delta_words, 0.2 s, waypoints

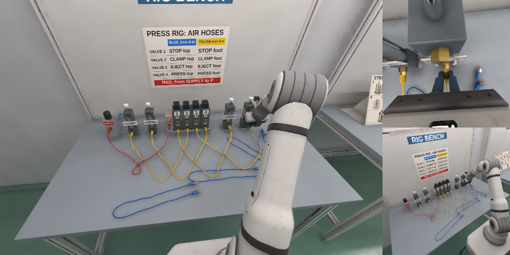R 330 576 706, -5 90 44, 99 0 11, 12. Base. Head -6 40. Camera 1431, 0 64 77, 100 0 0

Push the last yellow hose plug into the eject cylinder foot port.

R right 1 down 1 tipnear 1 cw 1 open 16 B500500500 E500500
